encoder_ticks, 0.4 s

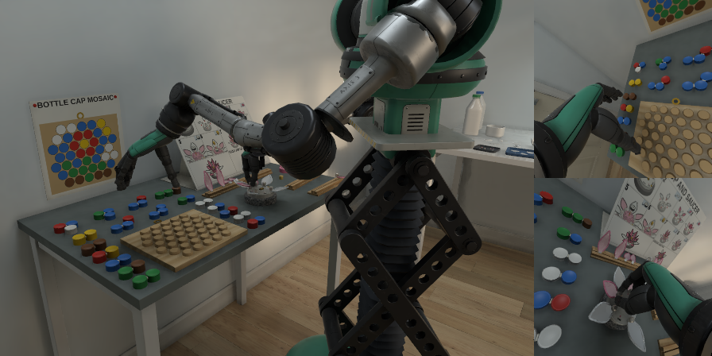R joints -13 31 -24 121 -19 -95 92, 327 -275 70, 3 -4 -100, 51 -86 5, 0, tips 15 36 124, 16 58 125, 6 44 67, -10 42 59, -22 41 54. L joints 45 15 -56 85 14 -77 53, 549 14 166, 0 0 -100, -100 0 0, 96, tips 15 12 123, 21 -106 124, 4 -106 125, -13 -107 122, -28 -104 102. Torso joints 355. Base. Camera 279 882 476, 0 -95 -32, -100 0 1
1900,2406,1770,3421,1831,973,3094,0,15,36,124,16,58,125,6,44,67,-10,42,59,-22,41,54,2557,2221,1412,3020,2207,1177,2650,96,15,12,123,21,-106,124,4,-106,125,-13,-107,122,-28,-104,102,355,0,0,2048

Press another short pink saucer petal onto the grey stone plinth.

1902,2399,1764,3401,1815,986,3110,0,16,43,122,17,50,123,6,44,65,-10,42,58,-21,41,53,2557,2221,1412,3020,2207,1177,2650,96,15,12,123,21,-106,124,4,-106,125,-13,-107,122,-28,-104,102,355,0,0,2048
